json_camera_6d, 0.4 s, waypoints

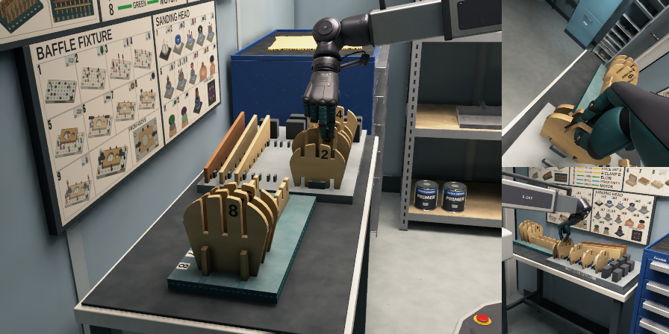R 178 -82 1227, 4 93 37, -25 36 -90, 4, tips 15 38 122, 23 57 122, 6 57 123, -8 29 68, -16 31 59. Base. Camera 518, -4 -93 -36
{"arm": {"position": [0.178, -0.082, 1.227], "rotation": [0.967, 0.060, -0.247, -0.252, 0.364, -0.897], "gripper": 0.004, "thumb": [0.015, 0.038, 0.122], "index": [0.023, 0.057, 0.122], "middle": [0.006, 0.057, 0.123], "ring": [-0.008, 0.029, 0.068], "little": [-0.016, 0.031, 0.059]}, "base": [0.000, 0.000, 0.000]}

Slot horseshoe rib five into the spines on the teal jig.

{"arm": {"position": [0.170, -0.119, 1.213], "rotation": [0.967, 0.060, -0.248, -0.252, 0.364, -0.897], "gripper": 0.000, "thumb": [0.017, 0.058, 0.113], "index": [0.022, 0.051, 0.120], "middle": [0.005, 0.044, 0.117], "ring": [-0.008, 0.029, 0.064], "little": [-0.016, 0.031, 0.057]}, "base": [0.000, 0.000, 0.000]}
